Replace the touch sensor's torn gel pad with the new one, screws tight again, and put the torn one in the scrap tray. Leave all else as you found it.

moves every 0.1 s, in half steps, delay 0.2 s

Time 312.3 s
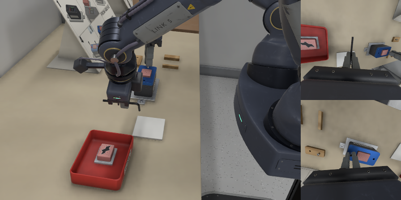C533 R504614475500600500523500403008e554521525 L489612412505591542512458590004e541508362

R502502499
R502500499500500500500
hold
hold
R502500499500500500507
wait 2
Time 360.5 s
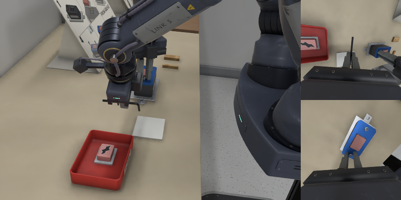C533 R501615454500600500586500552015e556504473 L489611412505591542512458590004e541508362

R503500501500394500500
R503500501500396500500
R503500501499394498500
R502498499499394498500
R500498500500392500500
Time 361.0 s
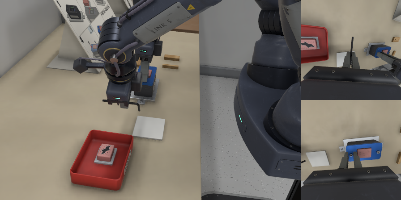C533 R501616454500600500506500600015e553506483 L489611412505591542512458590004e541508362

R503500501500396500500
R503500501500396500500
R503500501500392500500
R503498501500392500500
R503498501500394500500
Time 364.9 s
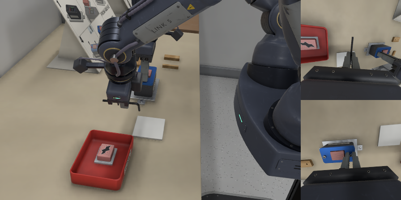C533 R501616454500600500477500403009e545519507 L489612412505591542512458590004e541508362

R502498503502612499500
R502498503502612499500e506484475
R502498503502612499500
R502498503501616502500
R502498503503614501500
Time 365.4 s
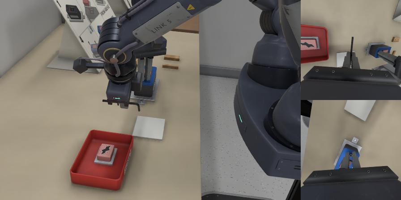C533 R501616453500600500405500470009e547514500 L489612412505591542512458590004e541508362

R502498503502616499500
R502498503500614500500
R502498503500614500500
R504498502502614499500
R504498502502612499500
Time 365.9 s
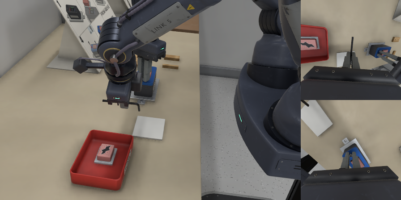C533 R501616454500600500426500568009e550509492 L489612412505591542512458590004e541508362

R504498502500612500500
R504498502500614500500
R503498501500614500500
R503498501500612500500
R503498501500614500500
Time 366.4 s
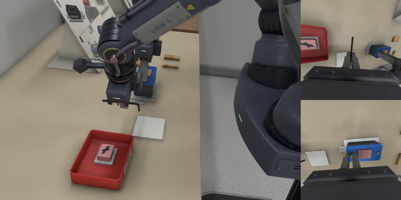C533 R501616454500600500522500597009e553505482 L489612412505591542512458590004e541508362

R503498501500612500500
R503498501500612500500e507498465
R503498501500612500500
R503498501500614500500
R502496499500612500500
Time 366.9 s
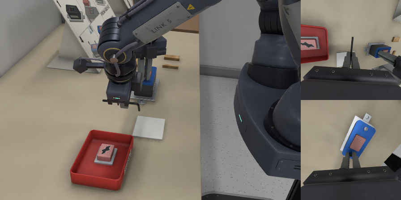C533 R501616454500600500595500531009e556504472 L489612412505591542512458590004e541508362

R502496499500610500500
R502496499500612500500
R502496499500604500500
R502496499500568500500
R500496500501524502500
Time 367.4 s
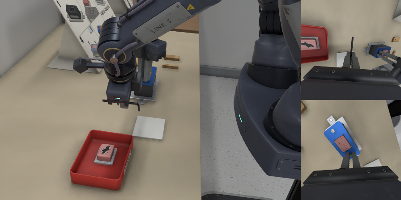C533 R501616454500600500575500434009e559504461 L489612412505591542512458590004e541508362

hold
hold
R500496500500498500506
hold
hold
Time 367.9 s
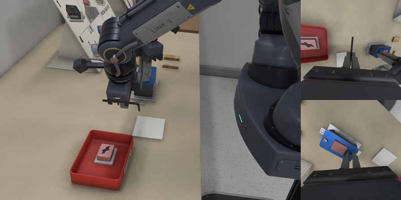C533 R501616454500600500551500414009e560505456 L489611412505591542512458590004e541508362

hold
hold
hold
R504500502500492500500
R504500502500456500500
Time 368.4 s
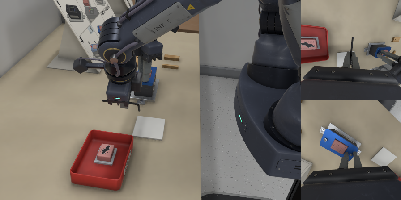C533 R501615453500600500551500414015e560505456 L489612412505591542512458590004e541508362

R503500501500416500500
R503500501500396500500
R503498501500396500500
R503498501500394500500
R501498502498394501500
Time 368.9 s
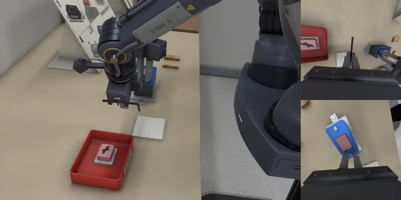C533 R501616453500600500591500458015e558504462 L489612412505591542512458590004e541508362

R501498502500394500500
R503498501500396500500
R503498501500394500500
R502498503500394500500
R501498502500394500500
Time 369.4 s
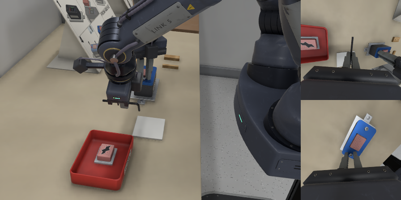C533 R501615454500600500585500552015e556504473 L489612412505591542512458590004e541508362

R503500501500392500500
R503500501499394498500
R503500501500396500500
R501498502500394500500e486516539
R501498502500392500500
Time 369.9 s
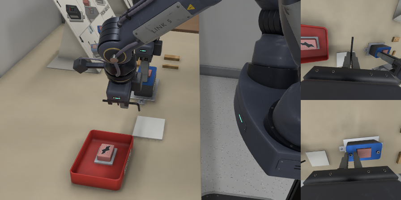C533 R501616454500600500506500600015e553505483 L489611412505591542512458590004e541508362

R501498502500394500500
R502500499500394500500
R503500501500396500500
R503500501500394500500
R503500501500392500500
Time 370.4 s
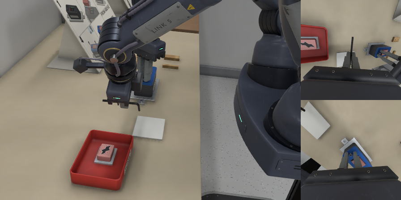C533 R501616454500600500420500560015e550509492 L489611412505591542512458590004e541508362

R502500499500396500500
R500498500500394500500
R503498501500394500500
R503500501498394501500
R503500501500392500500
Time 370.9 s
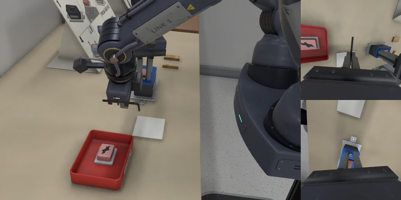C533 R501615454500600500405500468015e547514500 L489611412505591542512458590004e541508362

R500498500500394500500
R502498499500394500500
R503498501498394501500
R504498500500394500500e488528528
R503500501500394500500
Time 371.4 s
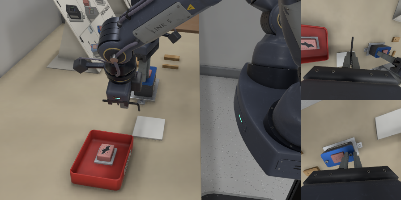C533 R501616454500600500474500403015e545519506 L489612412505591542512458590004e541508362

R501500502500402500500
R501498502500438500500
R502498499
hold
hold
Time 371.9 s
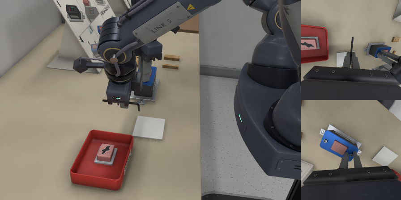C533 R501615454500600500549500413015e543525512 L489612412505591542512458590004e541508362

R503500501
R503502501498502501495
R503502501
R503500501500500500495
R502498499500500500500
R500498500500500500497
